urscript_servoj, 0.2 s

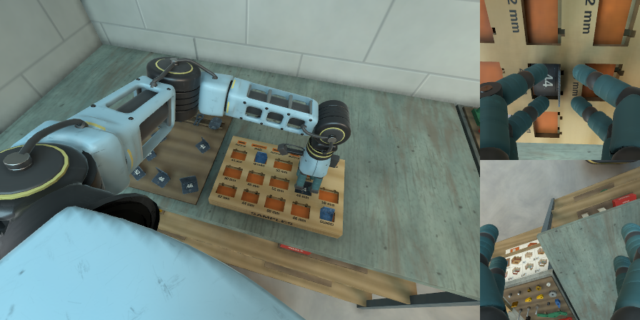R joints 104 91 -75 123 107 -114 -54, 332 -372 323, 0 0 -100, 0 100 0, 112, tips 19 -66 131, 19 66 131, -19 66 131, -19 -66 131. L joints 73 28 -92 93 -104 81 86, 460 74 52, -2 -2 -100, 94 35 -2, 22, tips 19 19 130, 19 -19 131, -19 -19 131, -19 20 131. Torso joints 713. Base. Head 36 56. Camera 111 40 601, 45 33 -83, 59 -81 0
servoj([1.8094, 1.5827, -1.3088, 2.1525, 1.8592, -1.9858, -0.9402]) # right
rq_move(0) # right
set_thumb([0.019, -0.066, 0.131]) # right
set_index([0.019, 0.066, 0.131]) # right
set_middle([-0.019, 0.066, 0.131]) # right
set_ring([-0.019, -0.066, 0.131]) # right
servoj([1.2776, 0.4920, -1.5988, 1.6158, -1.8179, 1.4084, 1.4984]) # left
rq_move(204) # left
set_thumb([0.019, 0.019, 0.130]) # left
set_index([0.019, -0.019, 0.131]) # left
set_middle([-0.019, -0.019, 0.131]) # left
set_ring([-0.019, 0.020, 0.131]) # left
set_torso([0.713])
set_base([0.000, 0.000, 0.0000])
set_head([0.6282, 0.9763])

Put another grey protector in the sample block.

servoj([1.2872, 0.4944, -1.5924, 1.6264, -1.8097, 1.4207, 1.5036]) # left
rq_move(203) # left
set_thumb([0.019, 0.020, 0.130]) # left
set_index([0.019, -0.020, 0.131]) # left
set_middle([-0.019, -0.020, 0.131]) # left
set_base([0.000, 0.000, -0.0003])
